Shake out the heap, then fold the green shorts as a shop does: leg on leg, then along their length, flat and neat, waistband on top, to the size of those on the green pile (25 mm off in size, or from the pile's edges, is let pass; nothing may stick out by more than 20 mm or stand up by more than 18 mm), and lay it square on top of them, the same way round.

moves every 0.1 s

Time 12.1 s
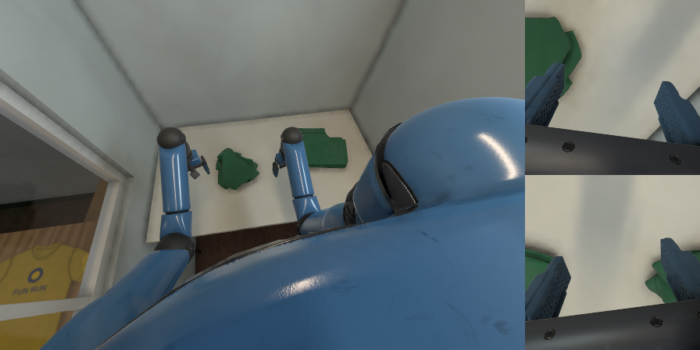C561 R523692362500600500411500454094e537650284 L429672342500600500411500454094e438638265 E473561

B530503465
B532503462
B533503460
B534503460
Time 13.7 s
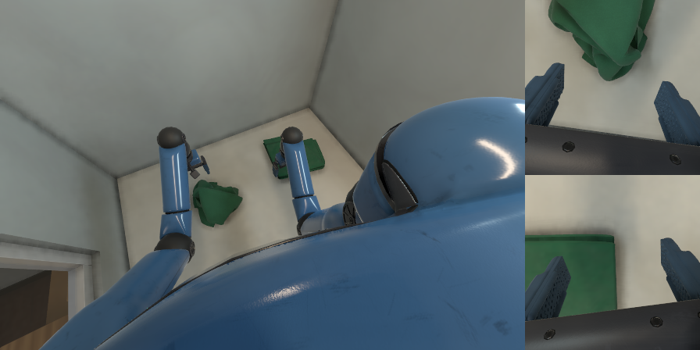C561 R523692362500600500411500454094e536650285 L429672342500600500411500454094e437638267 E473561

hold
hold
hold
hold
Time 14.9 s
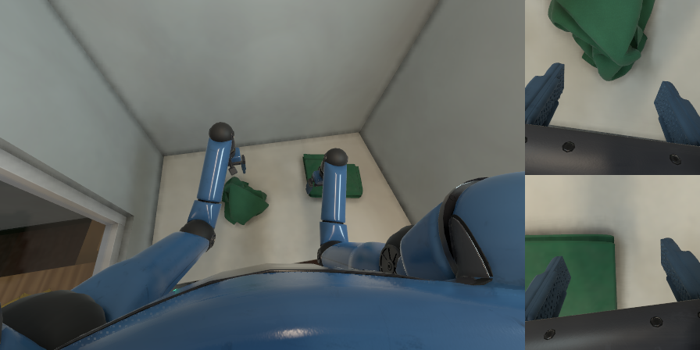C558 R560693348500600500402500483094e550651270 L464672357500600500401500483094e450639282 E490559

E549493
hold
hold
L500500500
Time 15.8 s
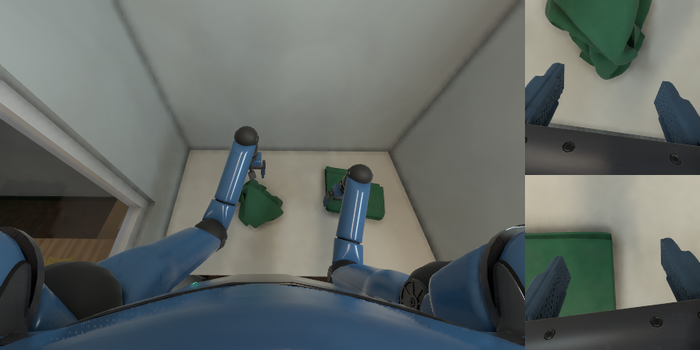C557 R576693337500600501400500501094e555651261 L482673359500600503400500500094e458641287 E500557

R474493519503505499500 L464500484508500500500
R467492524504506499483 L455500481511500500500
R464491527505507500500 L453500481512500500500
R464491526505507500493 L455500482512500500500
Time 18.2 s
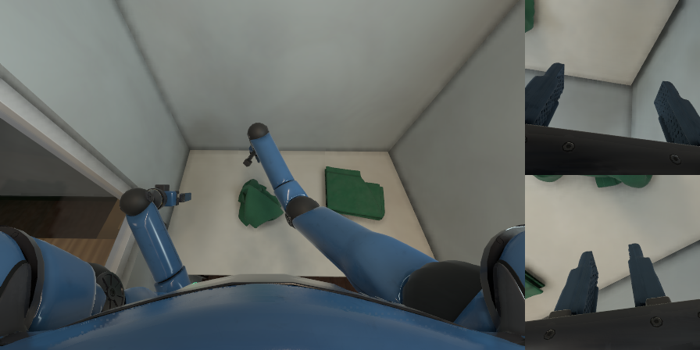C557 R499681384510598518411500546034e526629300 L413668333500587550400500501094e445653240 E500557

R500502501 L499501500
R500506500e500507500 L500506500e500506500
R500512499e500514499 L501512500e500514500
R500518499e500519499 L501518500e500519501
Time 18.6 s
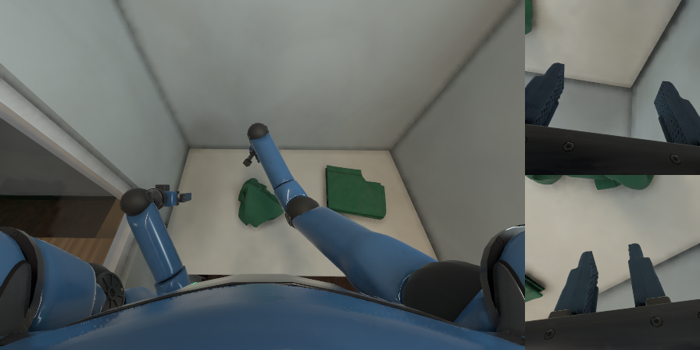C557 R499681384510598518411500546034e526628300 L413668333500587550400500501094e445652239 E500557

R500522500e500521500 L500522500e500520499
R500525500e501521499 L500526500e501521498
R500524500e501521499 L499524500e501520498
R500521500e500520500 L500521499e500520500
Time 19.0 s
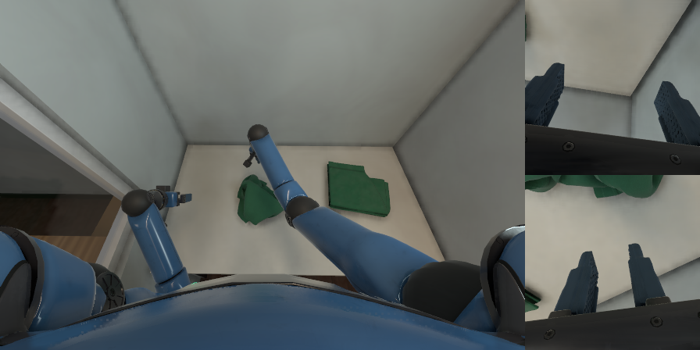C557 R499683384510598518411500546034e526628300 L413670333500587550400500501094e446652239 E500557

R500519500e500520500 L500519499e500520500
R500519500e500520500 L500519500e500520501
R500519500e500520499 L500519500e500520501
R500519500e500521500 L500519500e500520501
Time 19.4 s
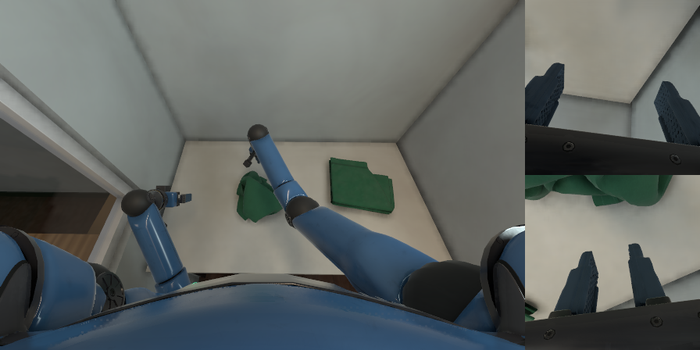C557 R499683384510598518411500546034e526628300 L413670333500587550400500501094e446652239 E500557

R500520500e500521500 L500520500e500520500
R500520500e500521500 L500520500e500520500
R500519500e500521500 L500519500e500520500
R500519500e500521500 L500519500e500520501
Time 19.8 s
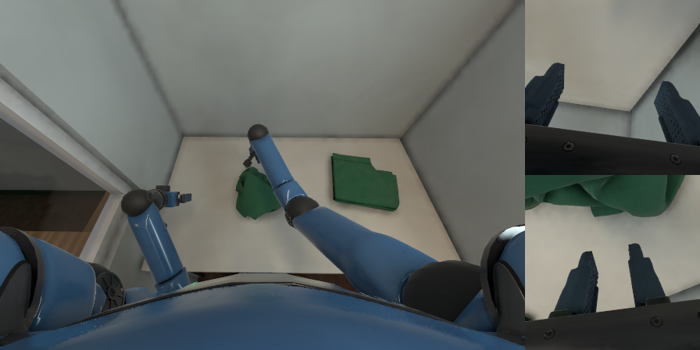C557 R499683384510598518411500546034e526628300 L413670333500586550400500501094e446652239 E500557

R500517500e500521500 L500517500e499520501
R500512500e500518500 L500512499e499518503
Re500510500 Le499510502
hold
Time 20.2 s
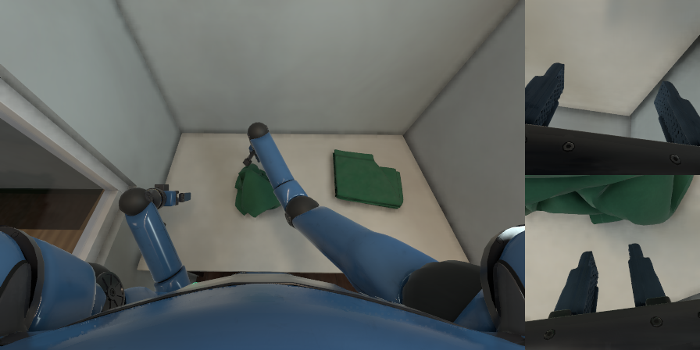C557 R499681384510598518411500546034e526629300 L413667333500586550400500501094e445653240 E500557

L501500500
hold
hold
R502506503
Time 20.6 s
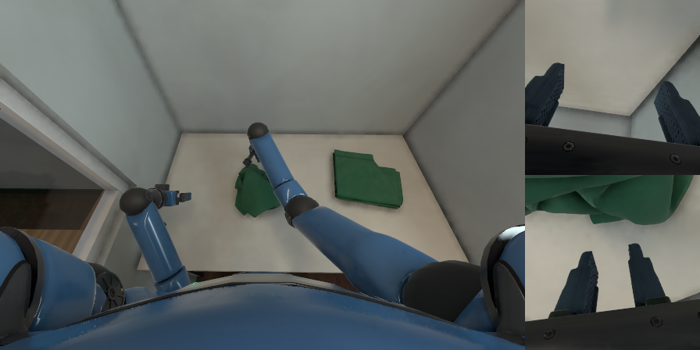C557 R499681384510598518411500546034e526629300 L413668333500587550400500501094e445653240 E500557

R503512505
R503516506
R503520506
R502522504
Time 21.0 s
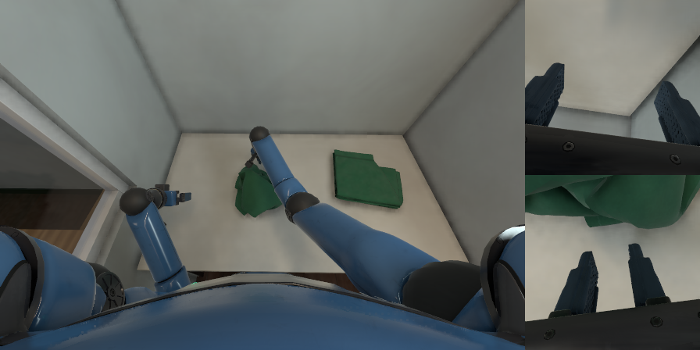C557 R500689387510598518411501546034e526627302 L413668333500587550400500501094e445653240 E500557

R501522502501499501500
R499520498
R497519494
R495513492500500500500
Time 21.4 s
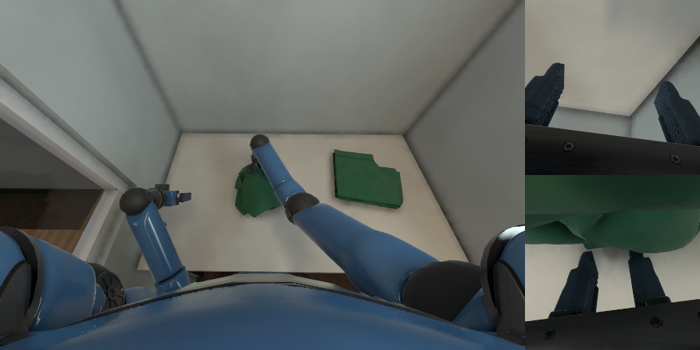C557 R499698385509598519411500545034e526628302 L413668333500587550400500501094e445653240 E500557

R496506491
R498502494
R499501498
L500500500
hold
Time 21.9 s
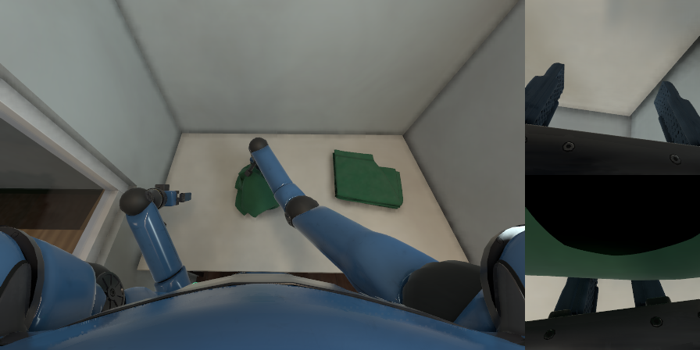C557 R498699383509598519411500546034e525629300 L413668333500587550400500501094e445653240 E500557

hold
R500501500
hold
R501501500
hold
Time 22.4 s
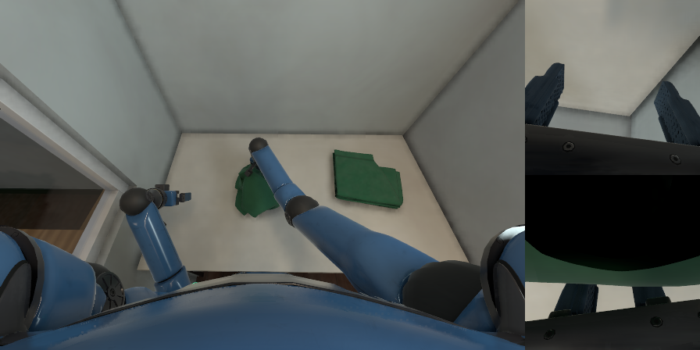C557 R498699384509598519411500546034e526629301 L413668333500587550400500501094e445653240 E500557

R500502500
hold
R500501500
hold
R500502501
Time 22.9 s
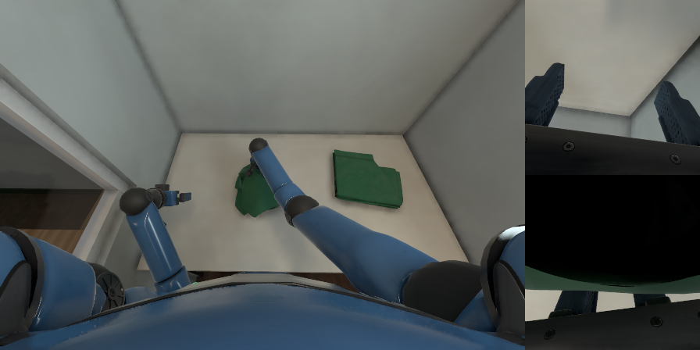C557 R498700384509598519411499546034e525629301 L413668333500587550400500501094e445653240 E500557

hold
R501502500
R501503500500500500494
hold
hold
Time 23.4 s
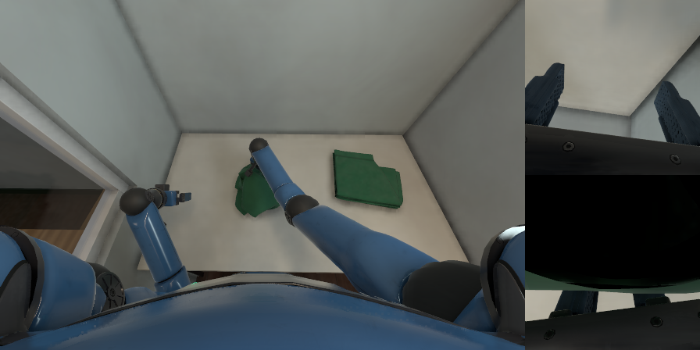C557 R498700384509598519411499545033e526629301 L413668333500586550400500501094e445653240 E500557

hold
R501503499499500499495
hold
R501503499500500499497
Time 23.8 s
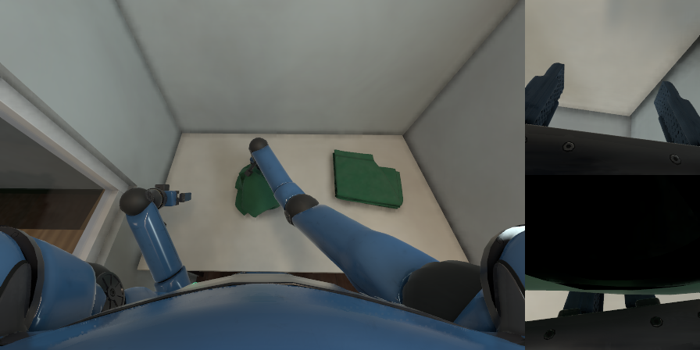C557 R498700384509598519411499545023e525628302 L413668333500586550400500501094e445653240 E500557

hold
R502503499499500500497 L500500500
hold
R501503499500500499497
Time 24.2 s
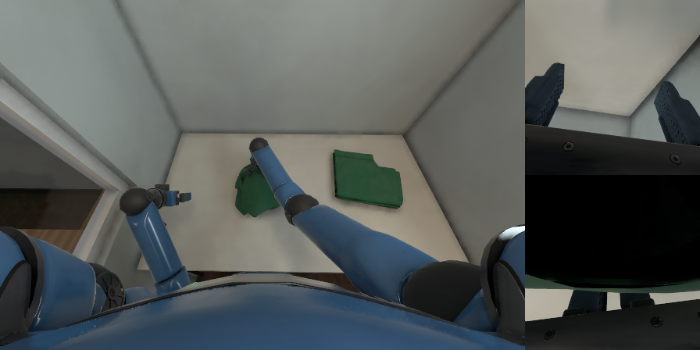C557 R498700384508598519411499545018e525628302 L413668333500586550400500501094e445653240 E500557

hold
R501503498499500499496
hold
R502504499500500500497
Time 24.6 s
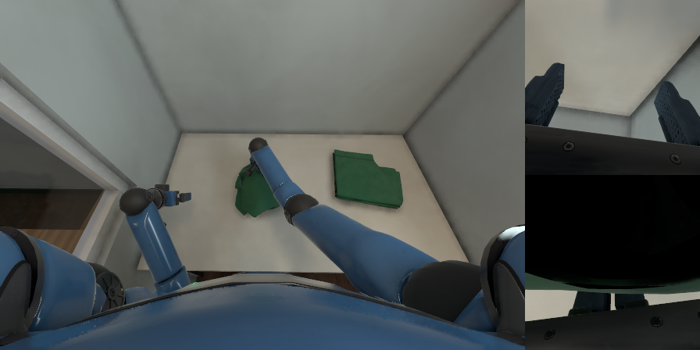C557 R498700384509598519411500545011e525628302 L413668333500586550400500501094e445653240 E500557

hold
R502503498499500500497
hold
R501504499
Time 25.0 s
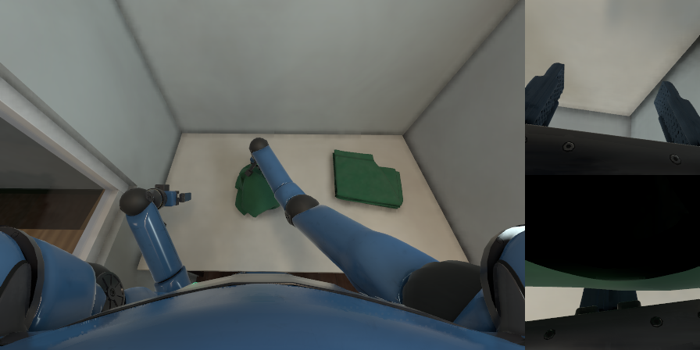C557 R498700384508598519411499545003e526629302 L413668333500586550400500501094e445653240 E500557

hold
R501504499500501499500
hold
R501503499
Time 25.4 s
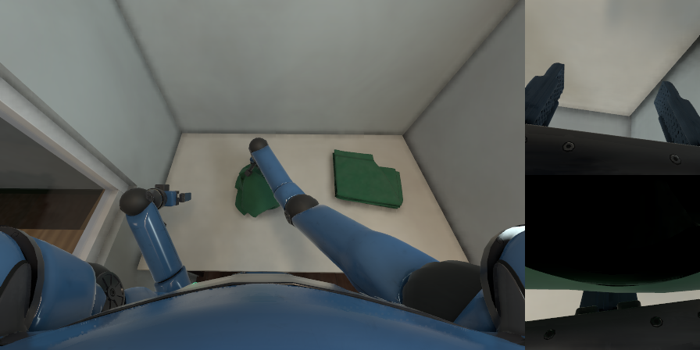C557 R498700384509598519411499546003e525628302 L413668333500586550400500501094e445653240 E500557

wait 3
R501504499
hold
hold
R501503499
hold
R501504499
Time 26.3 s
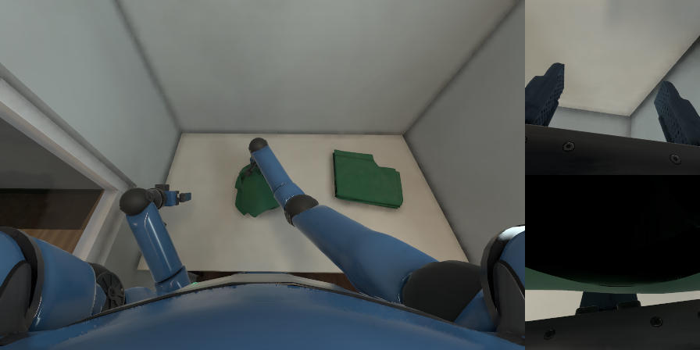C557 R498700384509598519411499546003e525628301 L413668333500586550400500501094e445653240 E500557

hold
hold
R501503499
hold
R501504499
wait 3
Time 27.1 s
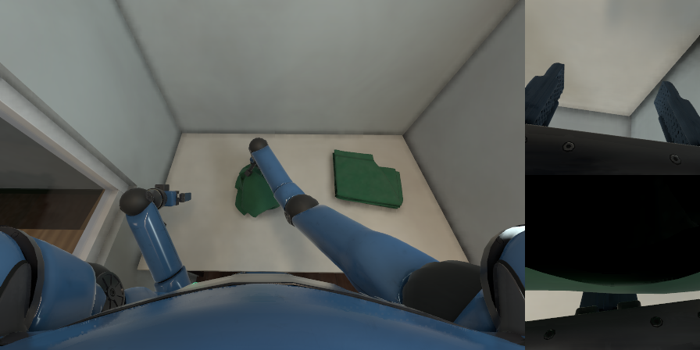C557 R498700384509598519411499546003e525628302 L413668333500586550400500501094e445653240 E500557

R501503499
hold
R501504499
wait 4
R501503499
hold
R501504499
hold
hold
R501503499
hold
hold
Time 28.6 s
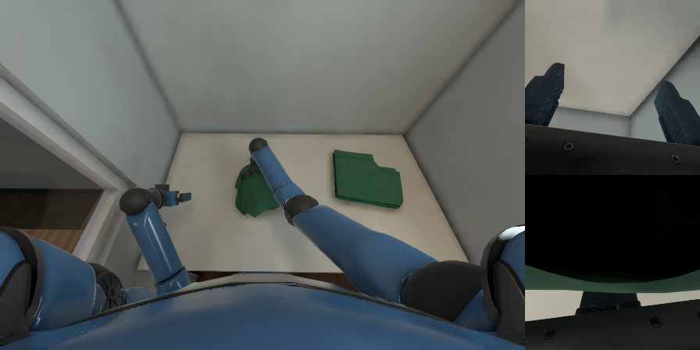C557 R498700384509598519411499546003e525628301 L413668333500587550400500501094e445653240 E500557

R501504499
hold
R501503499
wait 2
R501504499
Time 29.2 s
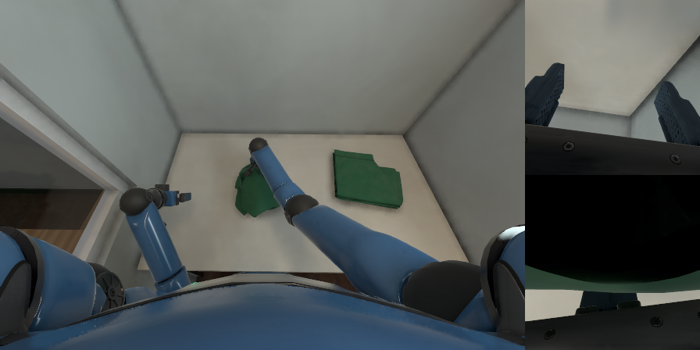C557 R498700384509598519411499546003e525628301 L413668333500586550400500501094e445653240 E500557

hold
R501503499
hold
hold
hold
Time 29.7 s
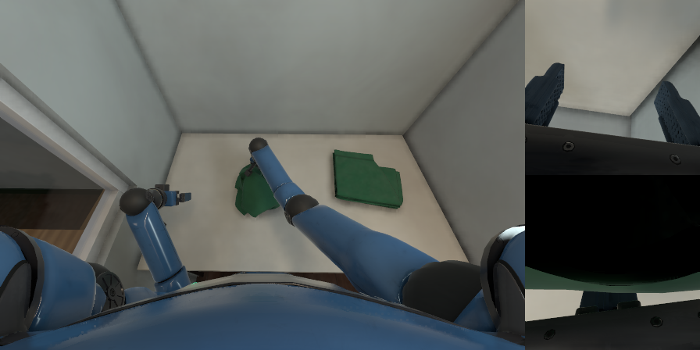C557 R498700384509598519411499546003e525628301 L413668333500586550400500501094e445653240 E500557

hold
hold
R501504499
hold
R501503499
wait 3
R503496503501499499500
R506491506501498498500
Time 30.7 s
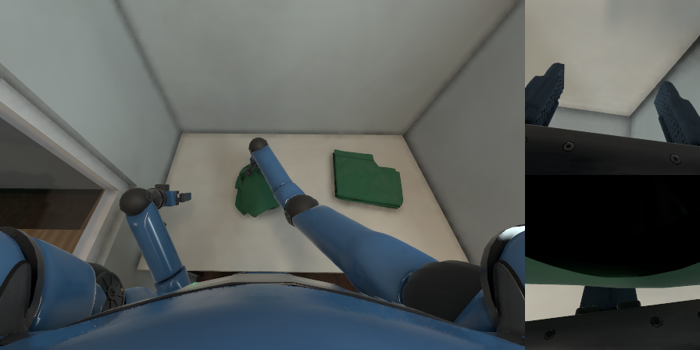C557 R499699385509598520411499545003e525629301 L413668333500587550400500501094e445653240 E500557

R508484509503498498500
R509477510504498498500
R509474508505497497500
R509473506506496497500
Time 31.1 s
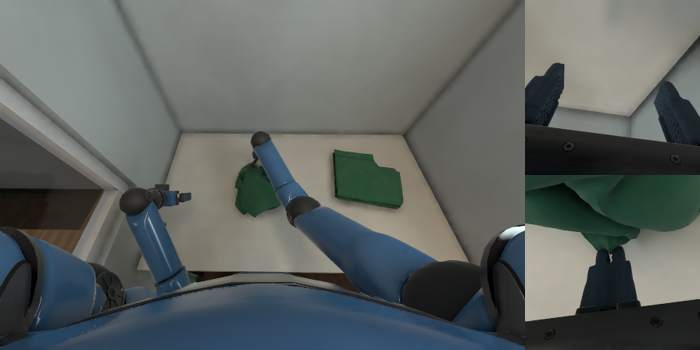C557 R502690388512596526409500542003e527630300 L413668333500587550400500501094e445653240 E500557

R509474505505495497500
R509473505505495498500
R508473504506495498500
R508473504506495497500
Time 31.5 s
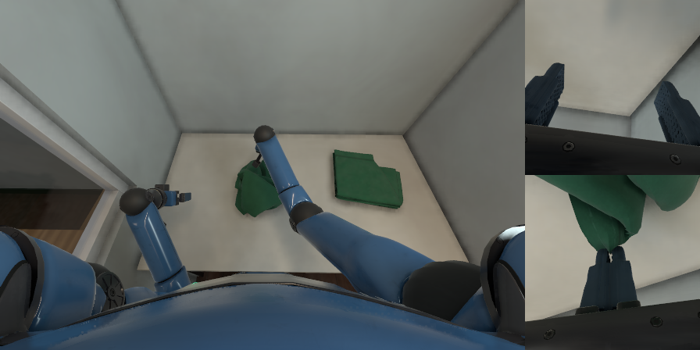C557 R506678390513593535406500535003e529633297 L413668333500587550400500501094e445653240 E500557

R508471503506495497500
R507472502506495498500
R505478502504496498500
R503484501503497499500
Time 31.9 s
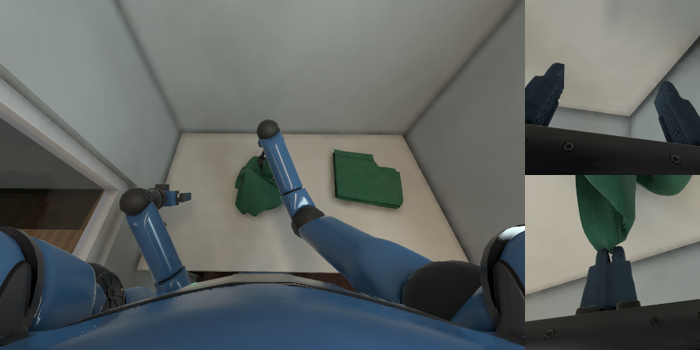C557 R509666392513589543404501528003e530635295 L413668333500587550400500501094e445653240 E500557

R502491501502498499500
R501498500
hold
hold
hold
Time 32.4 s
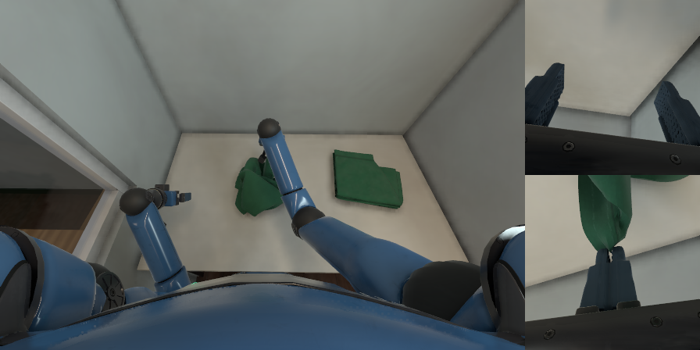C557 R510664392513588545403501526003e531635294 L413668333500587550400500501094e445653240 E500557

hold
R500491499502499500500
R500481498504498500500
R499472497506497499500
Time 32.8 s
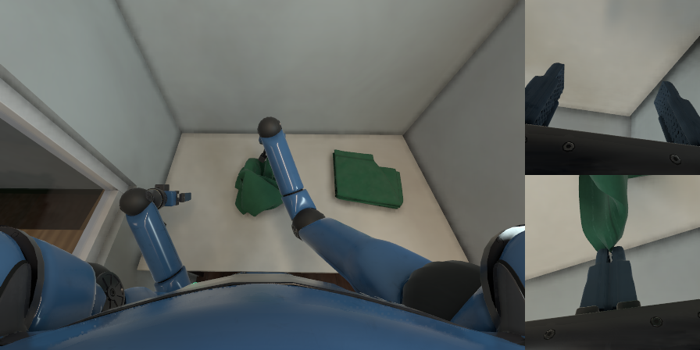C557 R510659391512586549403500524003e531636293 L413668333500587550400500501094e445653239 E500557

R499465497509496499500
R499461496509495499500
R500461496509495499500
R499461497509495499500
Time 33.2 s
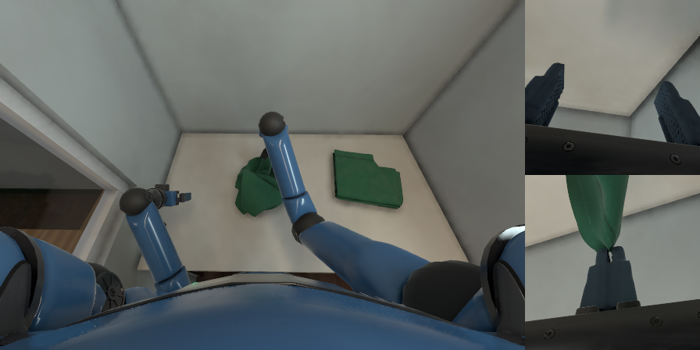C557 R509641390509578561401499516003e531637291 L413668333500587550400500501094e445653240 E500557

R499461497509495499500
R499460497509495499500
R499460497509495499500
R499460498510495499500
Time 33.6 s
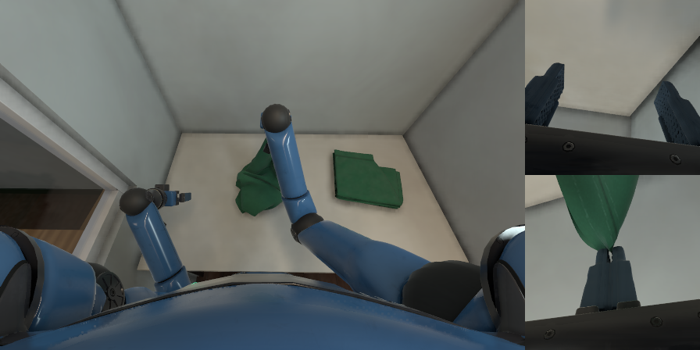C557 R509624388505569572400498508003e530637292 L413668333500587550400500501094e445653240 E500557

R499461498510495498500
R499461497509495498500
R499460497509496499500
R500460498508496500500
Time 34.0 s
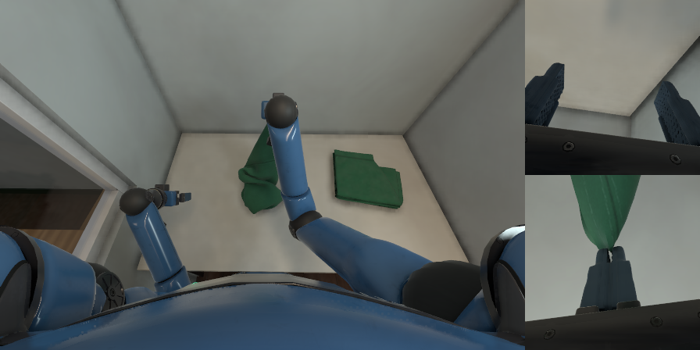C557 R508606387501558582400500501003e529635294 L413668333500587550400500501094e445653240 E500557

R500460497508497500500
R499460497508497501500
R499460497507497501500
R500460498507497500500
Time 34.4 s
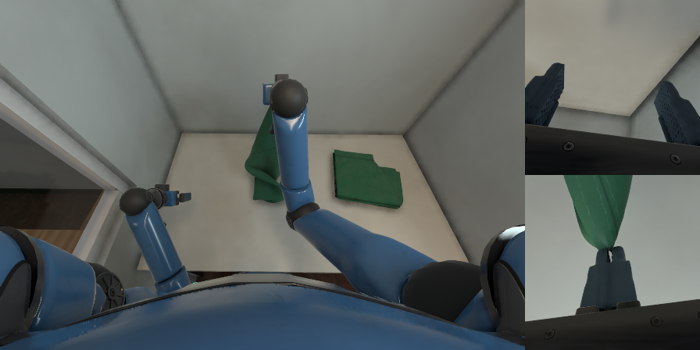C557 R508588386496548587400499496003e526631299 L413668333500587550400500501094e445653240 E500557

R499460497507497500500
R499460497507497501500
R499460497507497501500
R499460497507497501500
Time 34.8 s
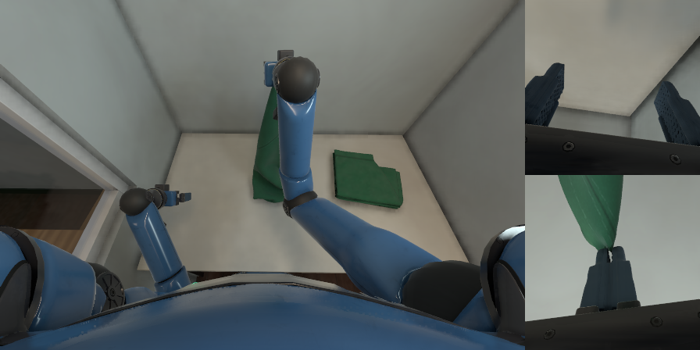C557 R508571385492539592400499491003e524624305 L413668333500587550400500501094e445653239 E500557

R499460497508497501500
R500460498508497500500
R499460498507497500500
R499460497507497501500
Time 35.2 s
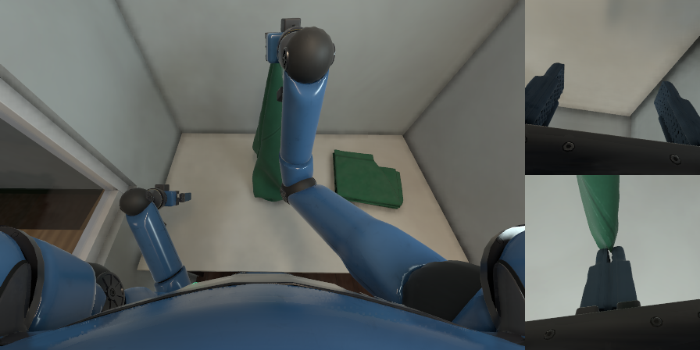C557 R507553384487529595401499487003e522616312 L413668333500587550400500501094e445653239 E500557

R499461497507497501500
R500468498506497501500
R500477499505498500500
R500488499
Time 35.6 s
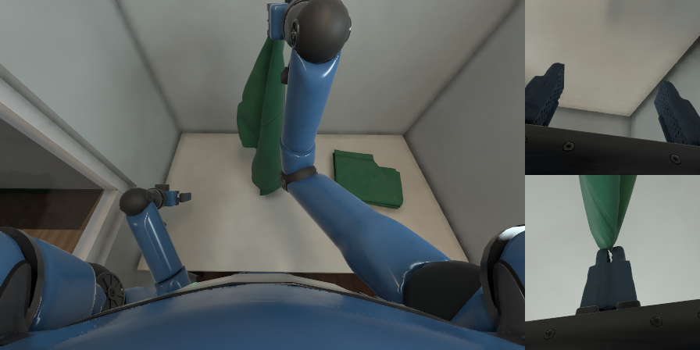C557 R507541383484521596401500483003e521608317 L413668333500587550400500501094e445653240 E500557

R500496499
hold
hold
hold
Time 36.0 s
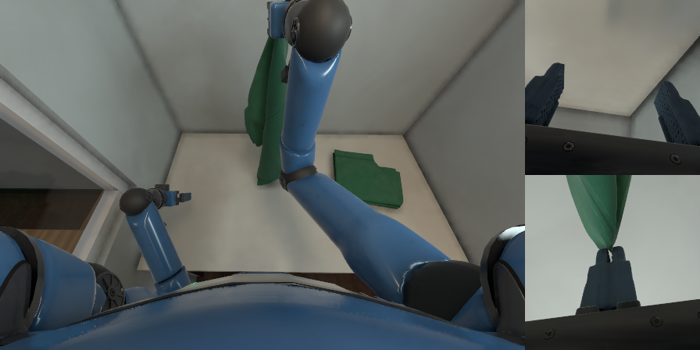C557 R507541383484521596401500483003e521608317 L413668333500587550400500501094e445653239 E500557

hold
hold
R500496499 L500497500
R500490499e500491500 L500491500e500491500
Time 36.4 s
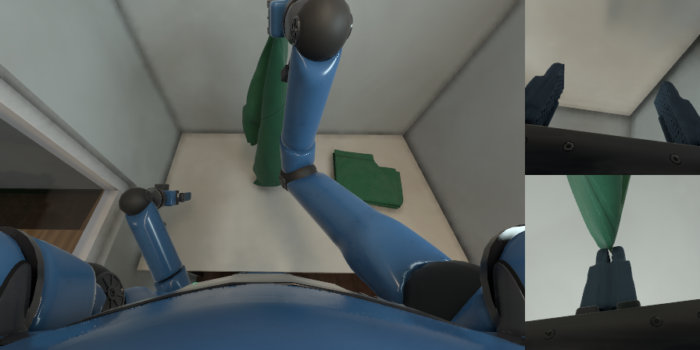C557 R507540383484521596401500483003e521608317 L413667333500587550400500501094e445653240 E500557

R500484500e500484499 L500484499e500483499
R500479499e500480500 L500479499e500480500
R500475498e499476502 L500475499e499481502
R500474499e499475503 L500475499e499480502
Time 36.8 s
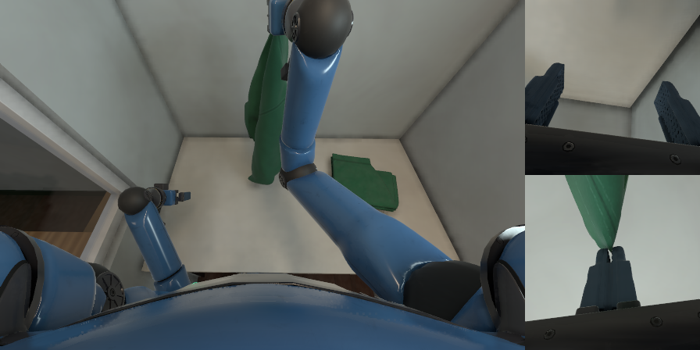C557 R507539383484521596401500483003e520606318 L413666333500587550400500501094e445653240 E500557

R500478500e500478501 L500479500e500480501
R500480500e500481500 L500481500e500480500
R500480499e500481500 L500480500e500480500
R500479499e500480500 L500480500e500480500
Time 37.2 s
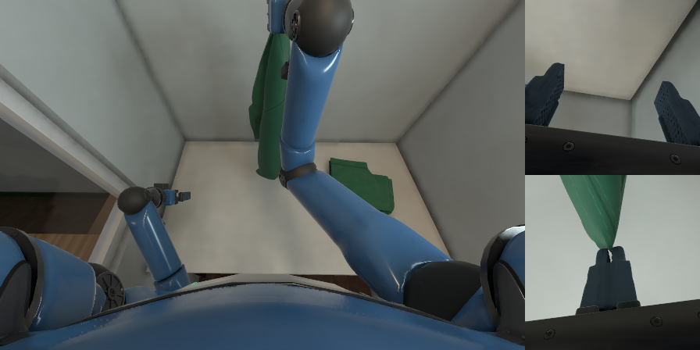C557 R507539383484521596401500483003e520607318 L413666333500587550400500501094e445654240 E500557

R500479499e500480500 L500480500e500480500
R500480499e500481500 L500480499e500480500
R500480499e500480500 L500480499e500480500
R500479499e500480500 L500480500e500480500
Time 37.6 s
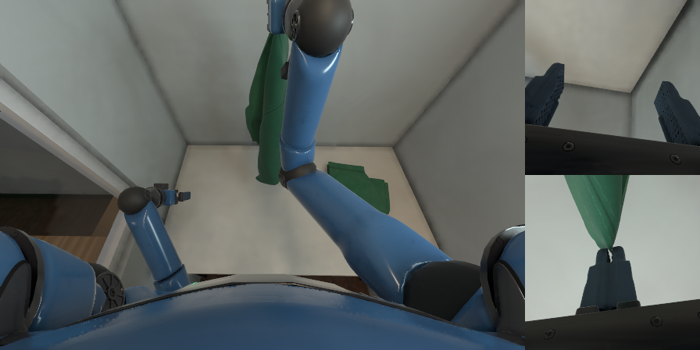C557 R507539383484521596401500483003e520607318 L413666333500587550400500501094e445654240 E500557

R500479499e500480500 L500480500e500480500
R500480499e500481500 L500480499e500480500
R500483499e501483499 L500483499e501480498
R501488499e502488497 L500488500e502481497
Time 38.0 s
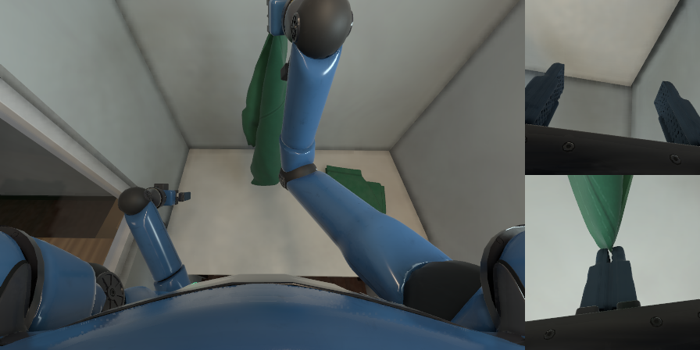C557 R507540383484521596401500483003e520607318 L413667333500586550400500501094e445654240 E500557

R501494499
hold
hold
hold
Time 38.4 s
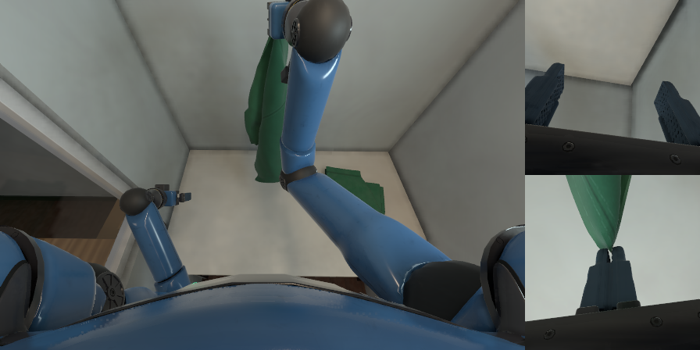C557 R507541383484521596401500483003e521608317 L413668333500587550400500501094e445653240 E500557

hold
L500499499
R500498499
hold
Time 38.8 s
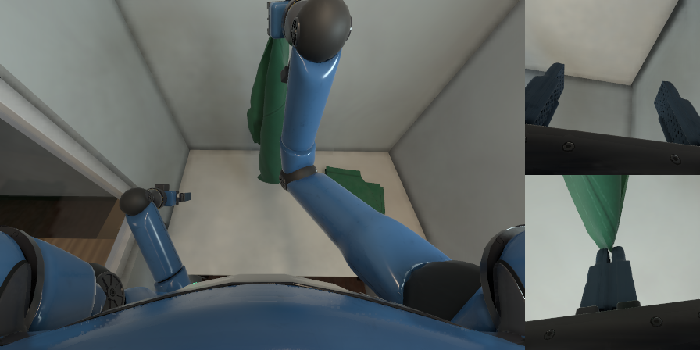C557 R507541383484521596401500483003e521608317 L413668333500587550400500501094e445653240 E500557

hold
hold
hold
hold
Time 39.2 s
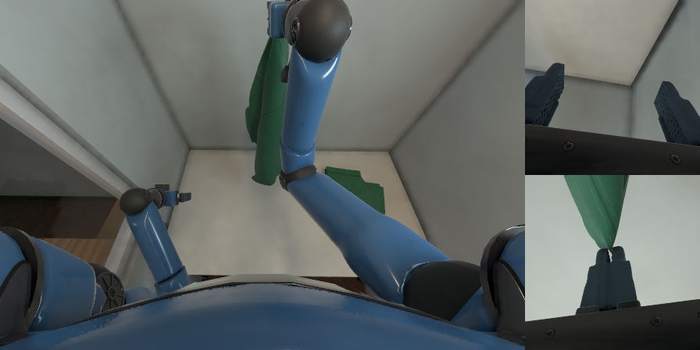C557 R507541383484521596401500483003e521608317 L413668333500587550400500501094e445653239 E500557

hold
hold
hold
R500499499
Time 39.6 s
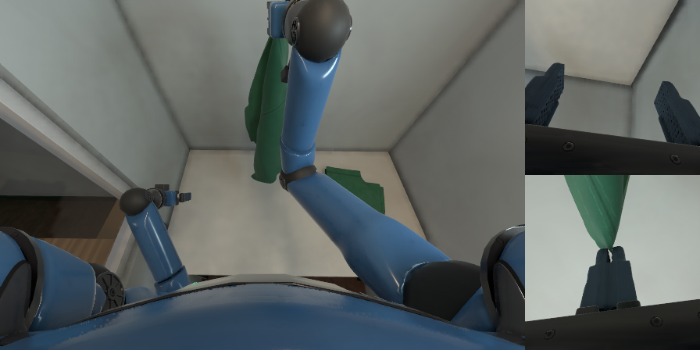C557 R507541383484521596401500483003e521608317 L413668333500587550400500501094e445653240 E500557

hold
hold
hold
hold
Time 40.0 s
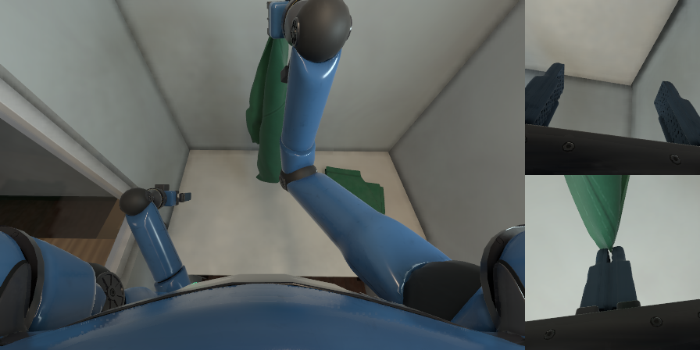C557 R507541383484521596401500483003e521608317 L413668333500587550400500501094e445653240 E500557

hold
hold
hold
hold
